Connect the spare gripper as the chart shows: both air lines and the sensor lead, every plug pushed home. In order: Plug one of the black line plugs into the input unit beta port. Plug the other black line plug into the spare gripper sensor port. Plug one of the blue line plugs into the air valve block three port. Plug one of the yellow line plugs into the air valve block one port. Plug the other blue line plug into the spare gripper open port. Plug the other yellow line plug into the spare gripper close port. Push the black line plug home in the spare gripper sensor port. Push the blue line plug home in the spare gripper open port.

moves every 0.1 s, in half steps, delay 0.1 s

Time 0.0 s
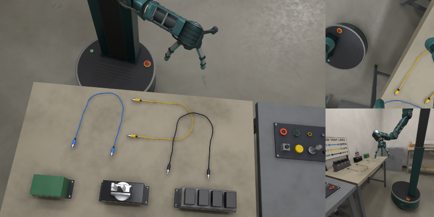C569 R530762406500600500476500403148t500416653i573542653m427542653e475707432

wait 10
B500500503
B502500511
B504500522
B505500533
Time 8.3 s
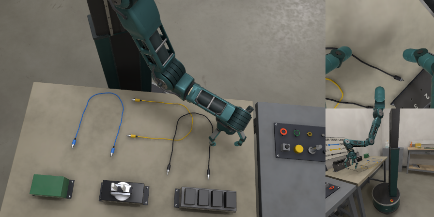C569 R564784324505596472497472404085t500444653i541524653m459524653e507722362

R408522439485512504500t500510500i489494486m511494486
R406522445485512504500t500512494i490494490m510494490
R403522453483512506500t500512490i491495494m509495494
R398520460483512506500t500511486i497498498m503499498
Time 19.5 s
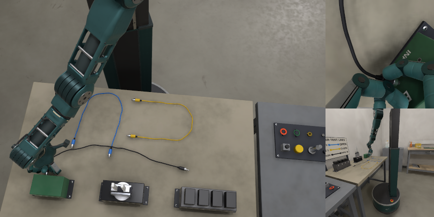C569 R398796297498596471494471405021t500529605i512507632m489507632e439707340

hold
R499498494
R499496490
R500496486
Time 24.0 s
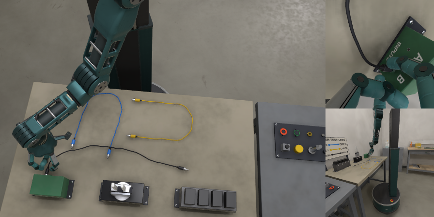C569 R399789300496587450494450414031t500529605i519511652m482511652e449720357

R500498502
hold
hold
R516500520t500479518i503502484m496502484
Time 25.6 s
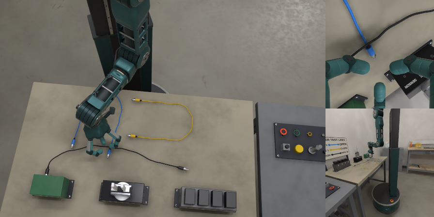C569 R455788316525585454541448425034t500475637i522513637m478513637e480730387

R613502497500456498500
R615502495500456498500
R615502495498458498500
R615502497498458498500
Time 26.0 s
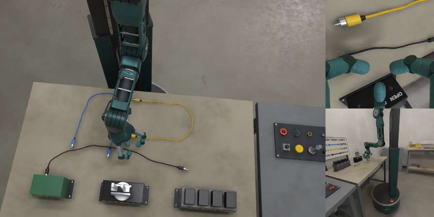C569 R481789315538586465564449443034t500475637i522513637m478513637e479729390

R613502495500456498500
R612502485500458498500
R608506474500464498500
R592514450500476500500
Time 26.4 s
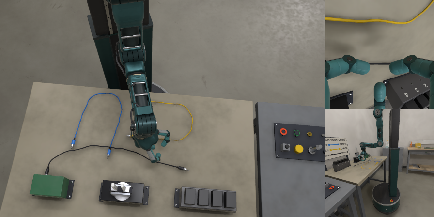C569 R506789314547586479579448466034t500475637i522513637m478513637e478730384

R572520430500488500500
R550516435
R529510455
R512504479500500498500
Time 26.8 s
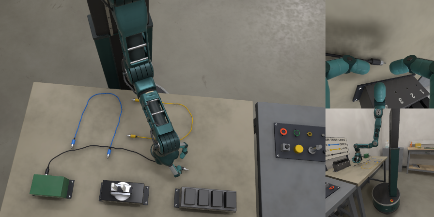C569 R523793302549586485582449476034t500475637i522513637m478513637e484728367

hold
hold
hold
Rt500502506
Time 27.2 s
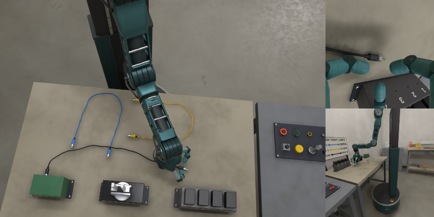C569 R524793299550585485582448476034t500475637i522513637m478513637e486727364

Rt500508510
Rt500514504
Rt500523491
Rt500525487
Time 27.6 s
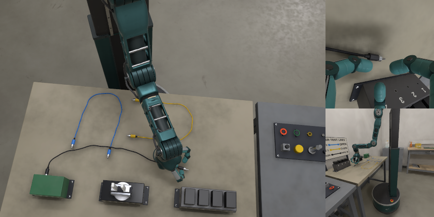C569 R524793299550585485582448476030t500481645i522513637m478513637e486727364

Rt500524485
Rt500521482
Rt500520480
Rt500517480
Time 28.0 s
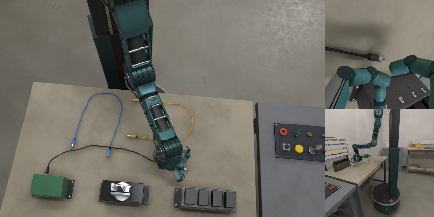C569 R524793299550585485582448476025t500511627i522513637m478513637e486727365

Rt500512486
hold
hold
R498510500500498500500
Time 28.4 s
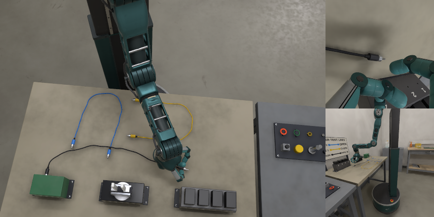C569 R524793299550585485582448476036t500529607i522513637m478513637e486727365

R498524502500496500500
R496538502500496502500
R496544502
R498536502500498500500
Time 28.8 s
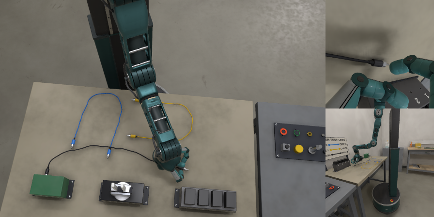C569 R524798300550586486583448478037t500529606i522513637m478513637e486727364

R500524500
R500512500
hold
hold
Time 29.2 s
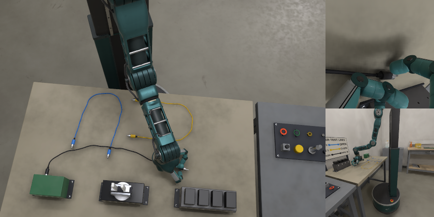C569 R524804300550586487583448479037t500529606i522513637m478513637e486727362

hold
Ri492495503m508495503
Ri490494501m510494501
Ri486492490m514492490
Ri485492489m515492489
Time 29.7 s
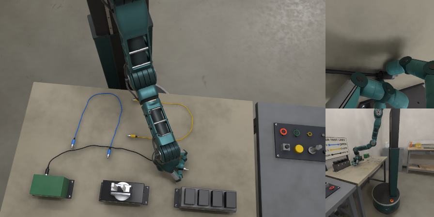C569 R524804300550586487583448479027t500529606i515509638m485509638e486727362

Ri486492488m514492488
Ri487492488m514492488
hold
hold
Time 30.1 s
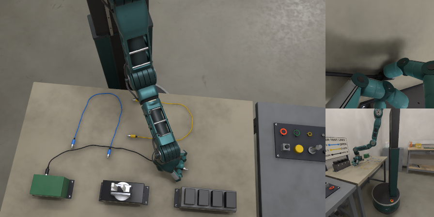C569 R524804300550586487583448478024t500529606i513508635m486508635e486727363

Rt500500499
hold
hold
R500506500501500506500
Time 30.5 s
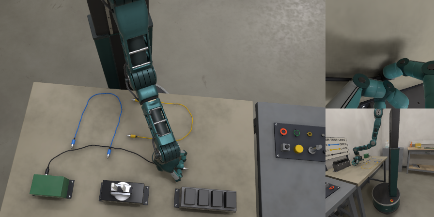C569 R524804300550586487583448478024t500529605i513507634m485508636e486727362

R500512500504500515500
R500510500507500523500
R500504500507500527500
R500502500506500521500
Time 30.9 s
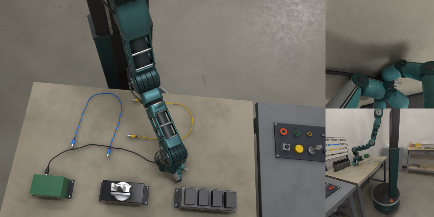C569 R523806300539592490589460477019t500529605i510506630m490506631e489725359

hold
hold
hold
R496480502497502492500
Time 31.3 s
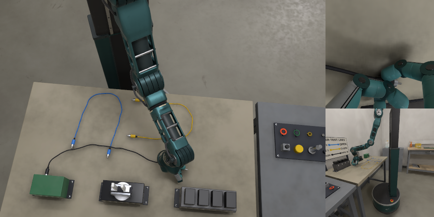C569 R523806300533594491591466476019t500529605i510506630m490506631e492724356

R486458502496508485500
R457458503496528485500
R429470502497546490500
R417484503498554496500
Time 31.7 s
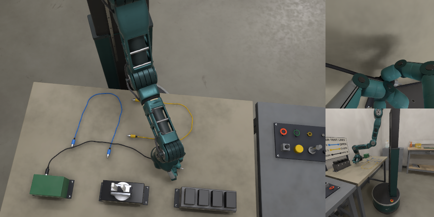C569 R517798300539591483583458464018t500529605i510506630m490506630e487727363

R415494502500558500500
R417498501500558500500
R417498501500556500500
R417500501500556502500
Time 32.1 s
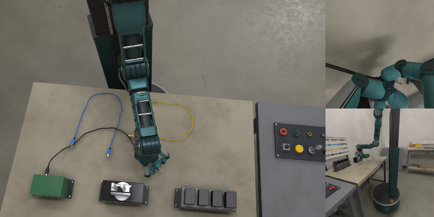C569 R498797300529590468560456433018t500529605i510506630m490506630e481729371

R417500501500558502500
R417500501502558502500
R417502501502556500500
R420508499500554500500
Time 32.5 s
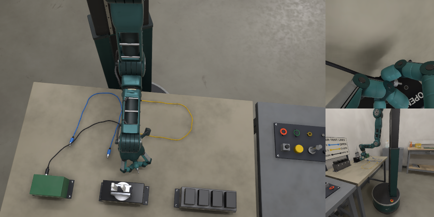C569 R479797300512590459526457413018t500529605i510506630m490506630e478729374

R424512499500552502500
R442510499500540502500
R464506500502524500500
R484502498502512500500
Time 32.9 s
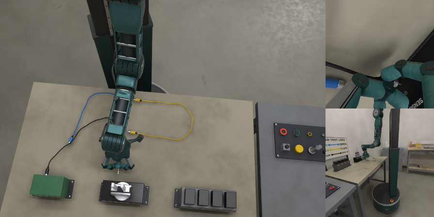C569 R464799300498590457496457410018t500529605i510506630m490506630e476729373

R496500500
hold
hold
R495496493508500501500
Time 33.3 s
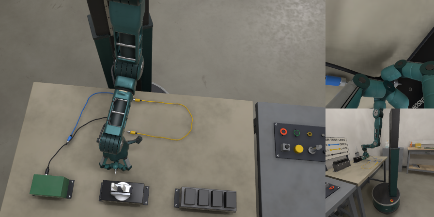C569 R463799300496591458492458410018t500529605i510506630m490506630e476729372

R490490483516500500500
R487488472516500498500
R489492473514500500500
R494496479
